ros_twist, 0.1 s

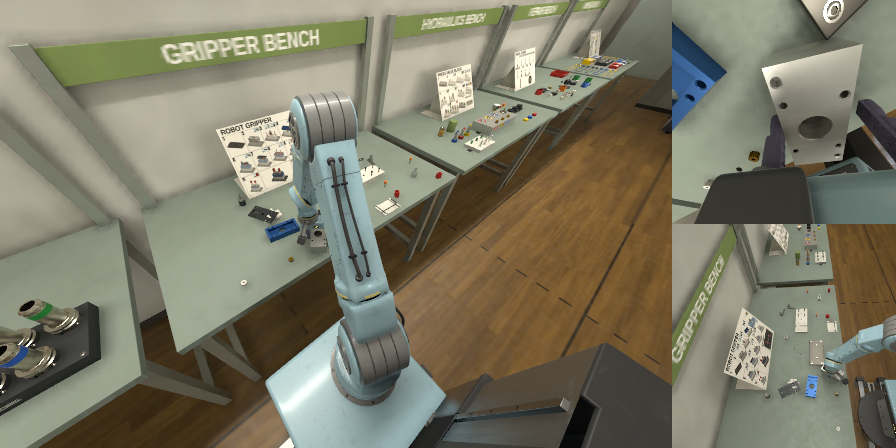R 478 -123 31, 0 0 -100, -56 -83 0, 72. Base. Camera 3 135 662, 54 -42 -73, -62 -78 0

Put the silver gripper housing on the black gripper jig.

twist: {linear: {x: 0.000, y: 0.000, z: 0.000}, angular: {x: 0.00, y: 0.00, z: 0.00}}
gripper: {position: 0.032}
cmd_vel: {linear: {x: 0.000, y: 0.000}, angular: {z: 0.00}}
